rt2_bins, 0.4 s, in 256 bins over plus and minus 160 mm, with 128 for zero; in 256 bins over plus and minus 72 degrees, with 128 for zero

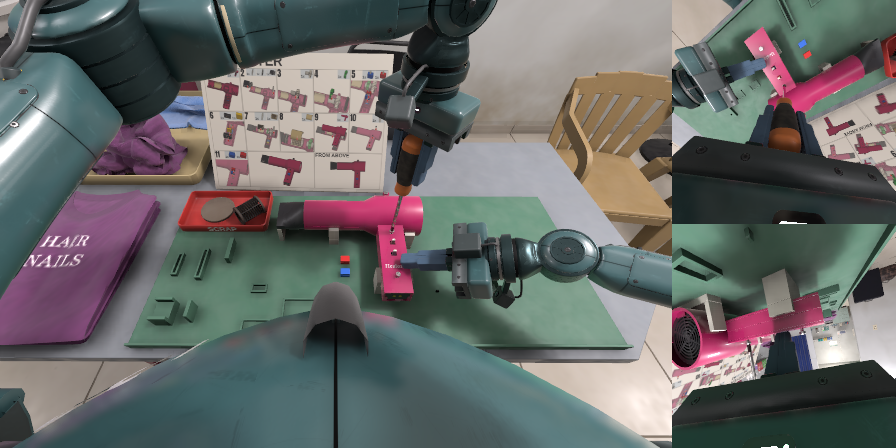R 354 -124 93, 24 86 -46, -96 27 0, 0. L 427 -107 231, 0 0 -100, 71 70 0, 29. Base. Head 0 52. Camera 104 0 509, 62 0 -78, 0 -100 0

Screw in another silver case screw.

0 128 128 128 128 128 128 255 125 127 128 129 128 38 255 128 128 128 128 128
